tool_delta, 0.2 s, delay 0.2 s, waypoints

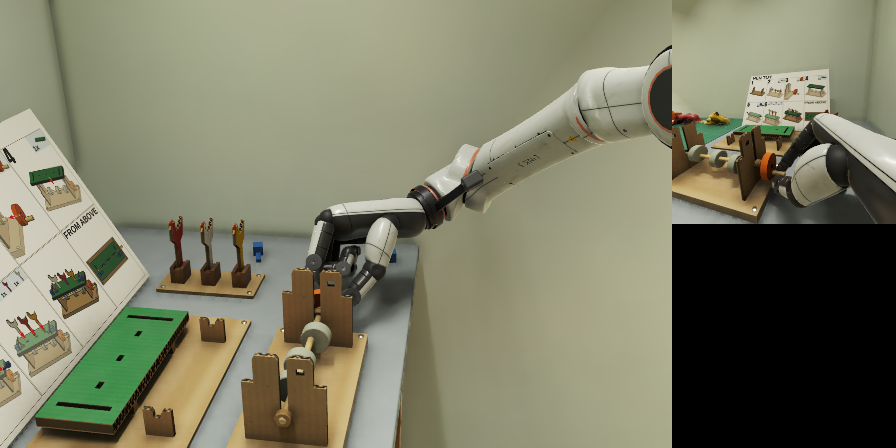R -18 492 838, -37 69 -63, -93 -32 19, 0, tips 22 53 176, 23 78 178, 9 64 89, -14 61 79, -31 59 72. Base. Camera 534, 0 41 91, 100 1 0

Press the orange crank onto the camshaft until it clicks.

R501500502500499500500t501508498i501492498m500500501r500499500l501499501 B499499500
